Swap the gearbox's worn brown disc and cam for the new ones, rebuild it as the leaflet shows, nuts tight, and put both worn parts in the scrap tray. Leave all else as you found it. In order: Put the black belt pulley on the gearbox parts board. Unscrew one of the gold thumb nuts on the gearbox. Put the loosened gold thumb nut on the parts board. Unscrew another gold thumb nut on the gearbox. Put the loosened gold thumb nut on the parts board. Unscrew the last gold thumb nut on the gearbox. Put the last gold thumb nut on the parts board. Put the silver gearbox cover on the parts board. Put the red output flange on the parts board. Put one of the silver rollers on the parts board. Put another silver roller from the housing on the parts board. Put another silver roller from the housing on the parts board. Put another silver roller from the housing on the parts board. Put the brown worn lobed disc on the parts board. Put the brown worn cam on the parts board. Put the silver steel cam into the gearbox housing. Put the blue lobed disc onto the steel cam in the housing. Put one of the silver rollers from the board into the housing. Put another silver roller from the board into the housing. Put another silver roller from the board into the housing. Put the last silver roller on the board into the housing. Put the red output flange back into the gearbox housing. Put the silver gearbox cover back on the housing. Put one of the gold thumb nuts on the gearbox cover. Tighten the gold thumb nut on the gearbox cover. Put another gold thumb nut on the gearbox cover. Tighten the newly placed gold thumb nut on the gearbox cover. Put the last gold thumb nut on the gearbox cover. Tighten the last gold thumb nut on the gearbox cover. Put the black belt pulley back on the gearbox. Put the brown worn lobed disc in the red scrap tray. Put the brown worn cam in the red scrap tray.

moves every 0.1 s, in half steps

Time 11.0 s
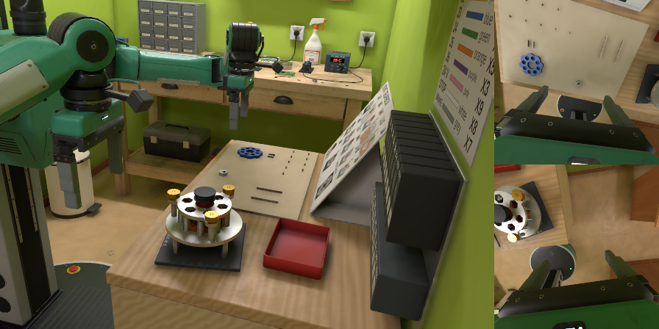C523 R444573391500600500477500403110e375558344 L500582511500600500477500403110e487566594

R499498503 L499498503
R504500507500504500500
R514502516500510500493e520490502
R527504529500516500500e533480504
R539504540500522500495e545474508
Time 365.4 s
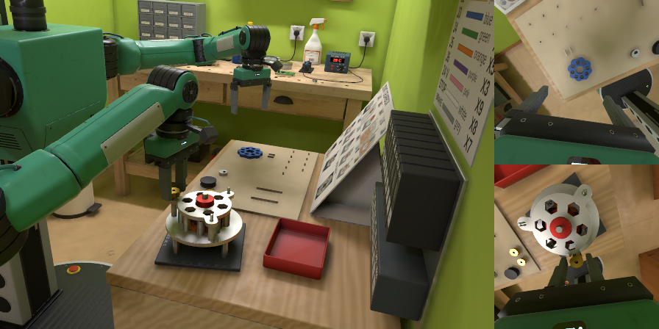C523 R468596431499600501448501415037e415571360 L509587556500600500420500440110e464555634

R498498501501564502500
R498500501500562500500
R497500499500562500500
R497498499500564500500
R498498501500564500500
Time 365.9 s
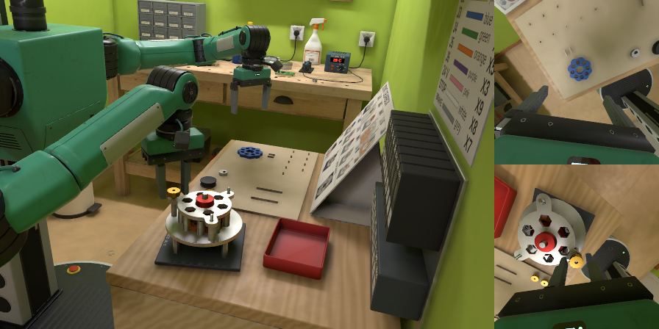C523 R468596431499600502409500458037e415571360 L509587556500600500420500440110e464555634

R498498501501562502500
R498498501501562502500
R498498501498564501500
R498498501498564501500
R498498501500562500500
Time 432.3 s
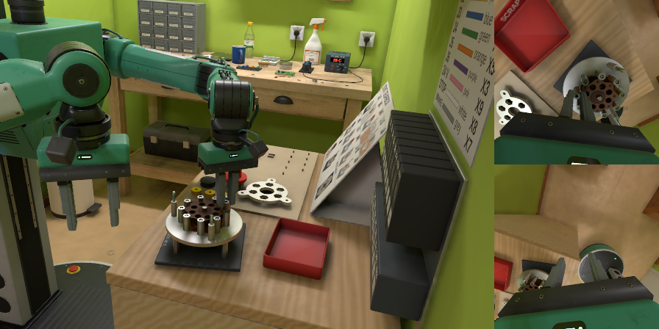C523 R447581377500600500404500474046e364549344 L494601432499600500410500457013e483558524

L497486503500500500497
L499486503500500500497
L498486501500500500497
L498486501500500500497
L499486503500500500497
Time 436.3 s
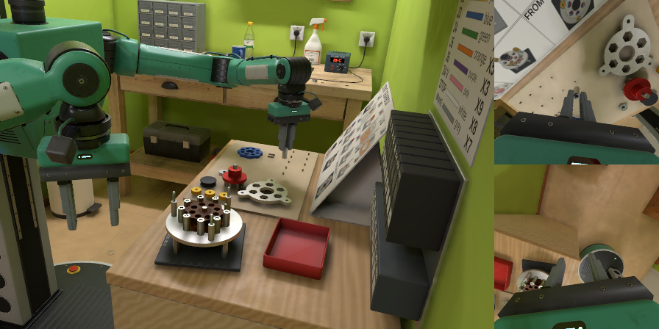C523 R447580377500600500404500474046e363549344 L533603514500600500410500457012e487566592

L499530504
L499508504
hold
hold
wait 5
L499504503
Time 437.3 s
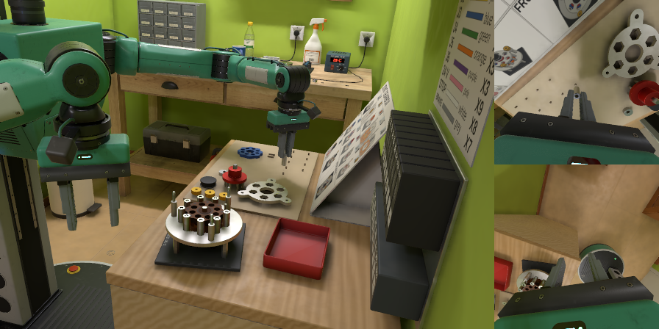C523 R447581377500600500404500474046e363550344 L534607514500600500410500457012e487560594

L501512504
L501516504
L501514504
L501512502
L499512503
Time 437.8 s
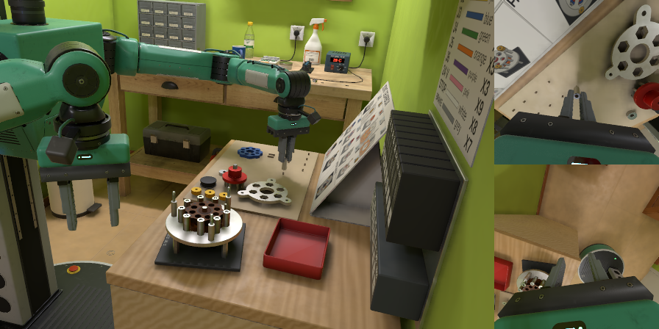C523 R447581377500600500404500474046e363550344 L534611514500600501410500457012e487562594

L499508503
hold
hold
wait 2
L499502503
L499504503
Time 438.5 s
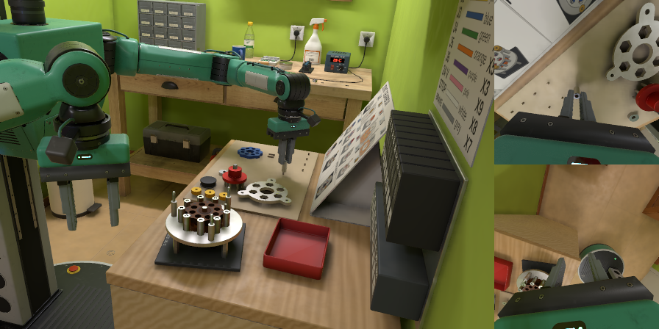C523 R447581377500600500404500474046e363550344 L534612514500600500410500457012e487563594

L499506503
L498504501
L498504501
L498504501
L499504503
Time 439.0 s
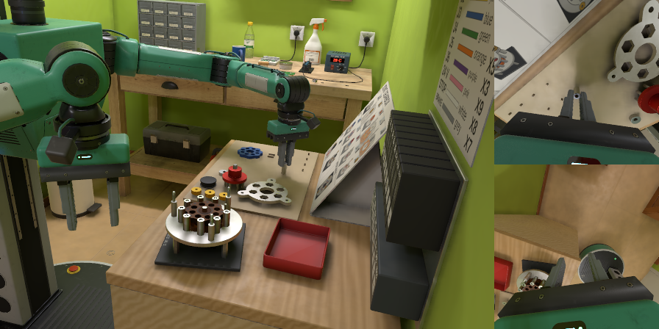C523 R447581377500600500404500474046e363550344 L534614514500600501410500457012e487564594

L499504503
L499504503
L498504501
L499498503
hold
hold
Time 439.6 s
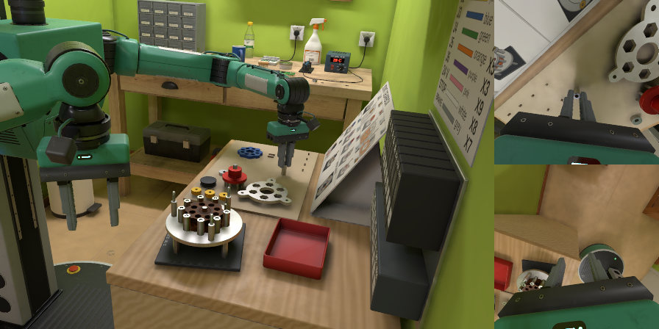C523 R447581377500600500404500474046e363550344 L534615514500600501410500457012e487564594

L498498501
hold
hold
L499498503500500500512
hold
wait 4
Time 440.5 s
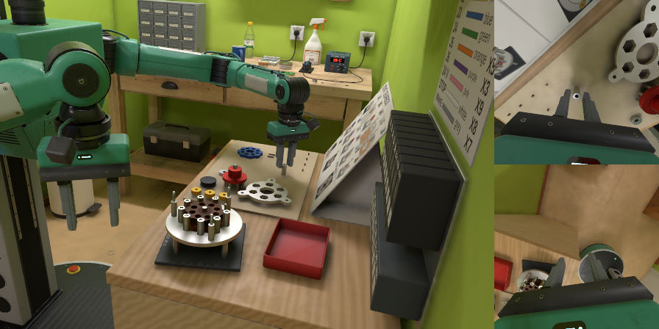C523 R447581377500600500404500474046e363550344 L534615514500600501410500457024e487564594

L498482501
L498462501497500499500
L496440495
L491432486500504500500
L481444462500512500500
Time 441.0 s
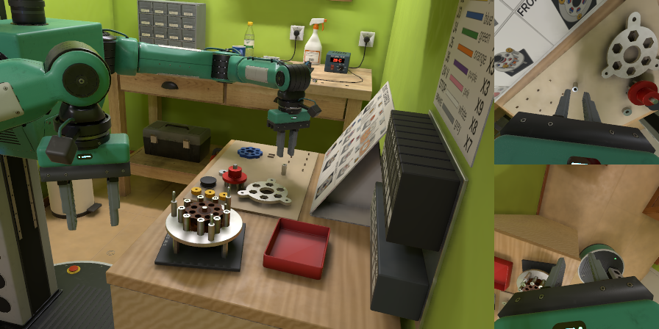C523 R447580377500600500404500474046e363550344 L534604513500600500409500458024e487560593

L470464441500518500500
L464478430500520500500
L465480427500520500500
L466480429500520500500
L464480430500520500500
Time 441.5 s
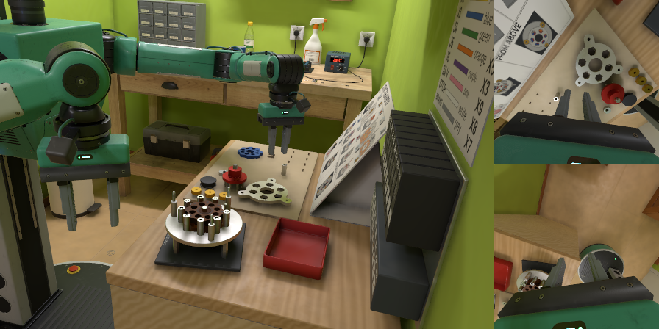C523 R447581377500600500404500474046e363550344 L525597495500600500403500475024e490557580

L462480430500520500500
L464480430500520500500
L464480430498520501500
L464480430498520501500
L464478430499520498500
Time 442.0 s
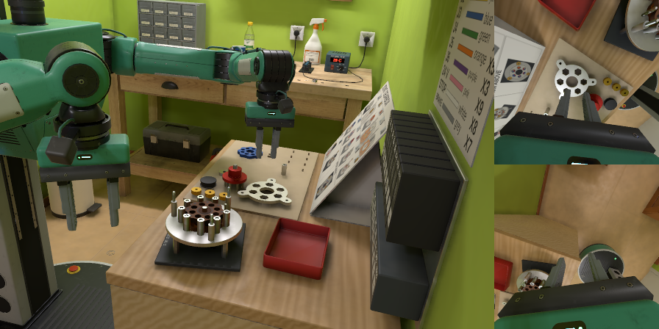C523 R447581377500600500404500474046e363550344 L516592476500600500400500493024e492555564

L463478428499520498500
L463478428500520500500
L463480428500520500500
L465484427498516501500
L467490427498514501500
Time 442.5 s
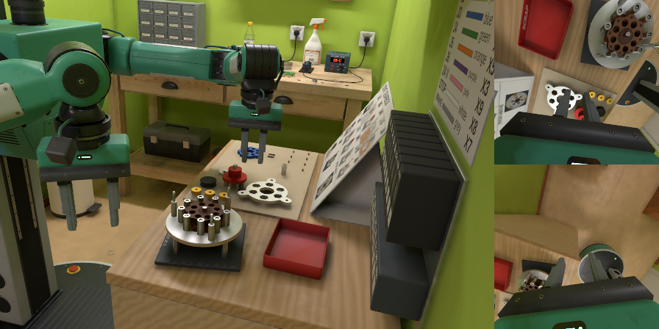C523 R447581377500600500404500474046e364550344 L507587456500600500401500510024e490552545

L467494427499512498500
L469498426499512498503
L469498426500510500500
L471498425500510500496
L469500426497510499500
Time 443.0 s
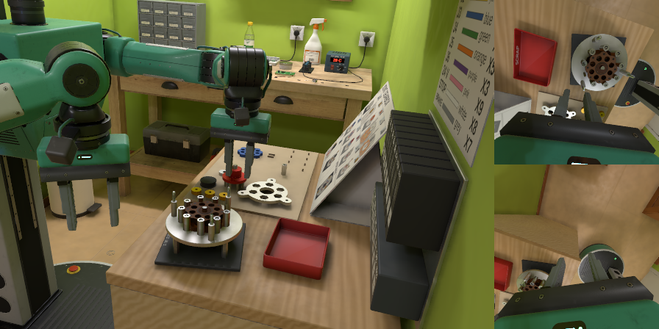C523 R447581377500600500404500474046e364550344 L499587435500600501402500521023e483550525

L471508432497510499500
L478526454
L489542479
L499540496
L499528503500500500503
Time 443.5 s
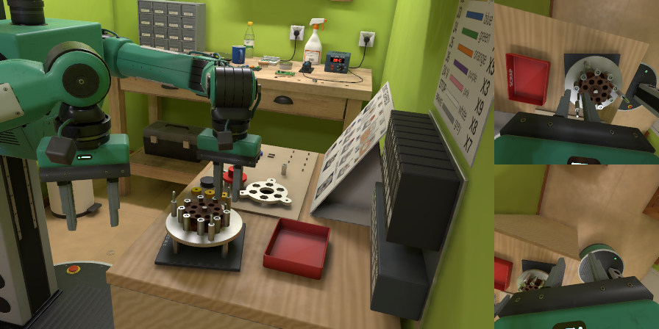C523 R447581377500600500404500474046e364550344 L495594425500600500403500525023e479554516

L499512503
L496502501499500498496
L499498503
hold
hold
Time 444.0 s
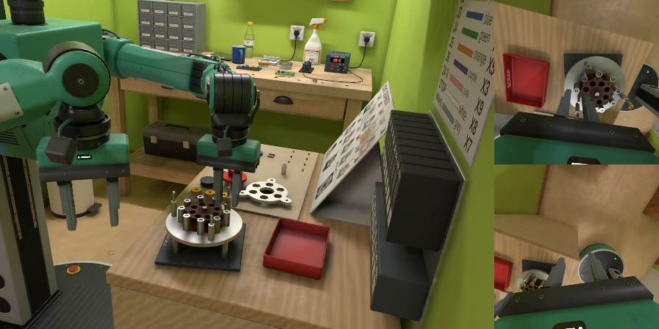C523 R447581377500600500404500474046e364550344 L495596425501600500403501525022e479555516

hold
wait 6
L499502503
L498506501
L498510501
L497510503
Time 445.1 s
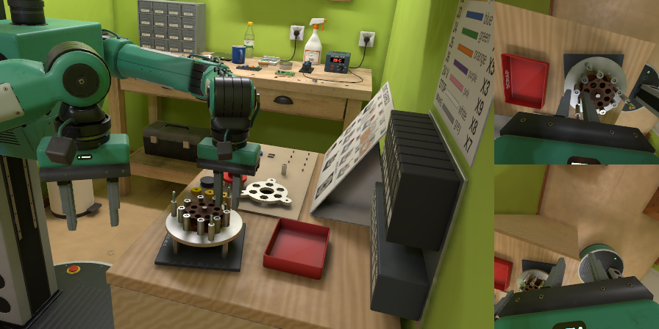C523 R447581377500600500404500474046e364550344 L495598424501600500403501525022e478555516

L497510503
L499508503
L498508501
L499508503
L499510503
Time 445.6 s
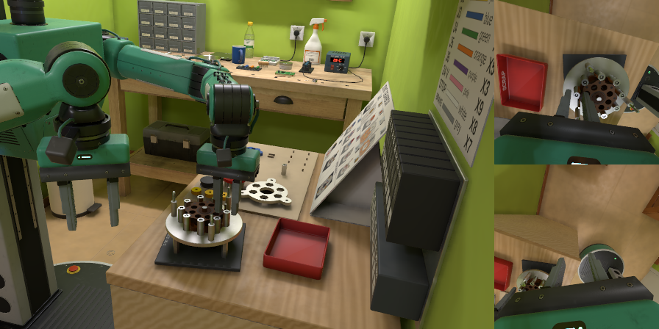C523 R447581377500600500404500474046e364550344 L495601424501600500403501525022e478557516

L499508503
L499504503
hold
hold
L497498503501502502496
hold
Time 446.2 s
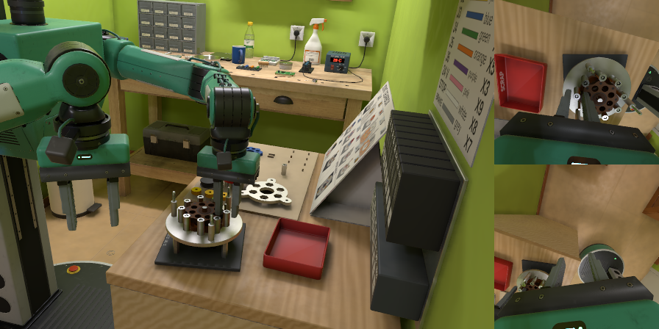C523 R447581377500600500404500474046e364550344 L495602424500600500403500526020e478558516

L499498503500500500496
L499498503500498500496
L499498503498500501496
L499498503498500501496
hold
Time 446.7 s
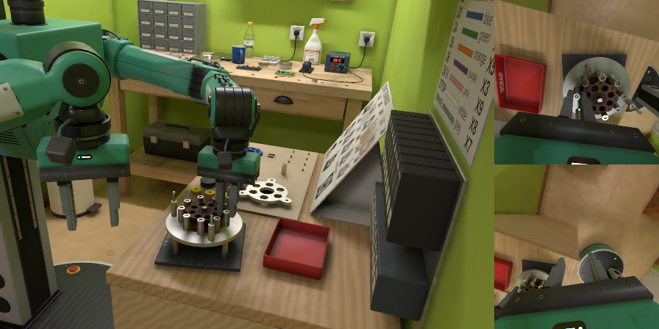C523 R447581377500600500404500474046e364550344 L495602424500600500403500526013e478558516

L499498503500500500497
L499498503499500498497
L499498503499500498497
L499498503500500500497
L499498503500500500497
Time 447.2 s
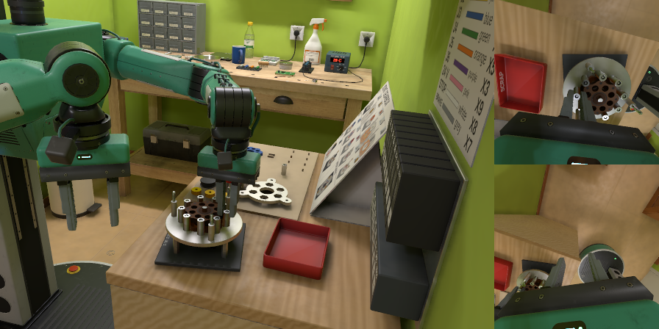C523 R447581377500600500404500474046e364550344 L495602424500600500403500525013e478558516

L497498503500500500497
L497498503500500500497
L499498503500500500497
L498498501500500500497
L499498503500500500497
L499498503500500500497
L499498503500500500497
